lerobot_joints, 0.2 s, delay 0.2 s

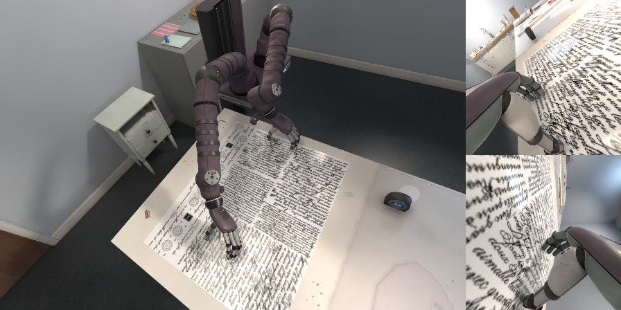R joints 67 39 8 62 51 14 -132, 420 -915 912, 5 -71 -70, 100 2 5, 95, tips 15 -13 139, 21 97 141, 4 98 140, -12 98 136, -28 100 120. L joints -60 71 7 62 121 -60 -86, 408 -399 912, 2 -3 -100, -100 -2 -2, 96, tips 15 13 139, 21 -97 141, 4 -97 140, -12 -98 136, -28 -101 121. Torso joints 530. Camera 664 -994 1754, -40 42 -81, 83 54 -13
{"right_j1.pos": 67.3, "right_j2.pos": 38.9, "right_j3.pos": 8.1, "right_j4.pos": 61.7, "right_j5.pos": 51.3, "right_j6.pos": 14.1, "right_j7.pos": -132.4, "right_grip.pos": 84, "right_thumb_x.pos": 14.7, "right_thumb_y.pos": -12.9, "right_thumb_z.pos": 139.1, "right_index_x.pos": 21.0, "right_index_y.pos": 97.5, "right_index_z.pos": 140.6, "right_middle_x.pos": 4.0, "right_middle_y.pos": 97.6, "right_middle_z.pos": 140.3, "right_ring_x.pos": -12.5, "right_ring_y.pos": 98.2, "right_ring_z.pos": 135.8, "right_little_x.pos": -27.8, "right_little_y.pos": 100.5, "right_little_z.pos": 120.3, "left_j1.pos": -59.6, "left_j2.pos": 70.7, "left_j3.pos": 6.6, "left_j4.pos": 62.3, "left_j5.pos": 120.9, "left_j6.pos": -59.7, "left_j7.pos": -86.2, "left_grip.pos": 84, "left_thumb_x.pos": 14.9, "left_thumb_y.pos": 13.3, "left_thumb_z.pos": 139.3, "left_index_x.pos": 20.8, "left_index_y.pos": -97.3, "left_index_z.pos": 140.8, "left_middle_x.pos": 4.2, "left_middle_y.pos": -97.2, "left_middle_z.pos": 140.3, "left_ring_x.pos": -12.5, "left_ring_y.pos": -98.0, "left_ring_z.pos": 135.9, "left_little_x.pos": -27.7, "left_little_y.pos": -100.5, "left_little_z.pos": 120.9, "t1.pos": 530.2}

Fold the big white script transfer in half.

{"right_j1.pos": 67.5, "right_j2.pos": 39.1, "right_j3.pos": 8.4, "right_j4.pos": 61.8, "right_j5.pos": 51.6, "right_j6.pos": 14.2, "right_j7.pos": -132.5, "right_grip.pos": 83, "right_thumb_x.pos": 19.8, "right_thumb_y.pos": -12.9, "right_thumb_z.pos": 139.2, "right_index_x.pos": 21.3, "right_index_y.pos": 96.7, "right_index_z.pos": 140.6, "right_middle_x.pos": 4.1, "right_middle_y.pos": 97.9, "right_middle_z.pos": 140.3, "right_ring_x.pos": -12.4, "right_ring_y.pos": 98.4, "right_ring_z.pos": 136.4, "right_little_x.pos": -27.8, "right_little_y.pos": 100.0, "right_little_z.pos": 120.3, "left_j1.pos": -58.6, "left_j2.pos": 69.4, "left_j3.pos": 7.7, "left_j4.pos": 63.1, "left_j5.pos": 121.7, "left_j6.pos": -59.7, "left_j7.pos": -87.8, "left_grip.pos": 84, "left_thumb_x.pos": 15.1, "left_thumb_y.pos": 13.8, "left_thumb_z.pos": 139.7, "left_index_x.pos": 20.7, "left_index_y.pos": -97.5, "left_index_z.pos": 140.8, "left_middle_x.pos": 4.2, "left_middle_y.pos": -97.0, "left_middle_z.pos": 140.3, "left_ring_x.pos": -12.4, "left_ring_y.pos": -98.6, "left_ring_z.pos": 135.9, "left_little_x.pos": -27.7, "left_little_y.pos": -100.5, "left_little_z.pos": 120.9, "t1.pos": 530.1}
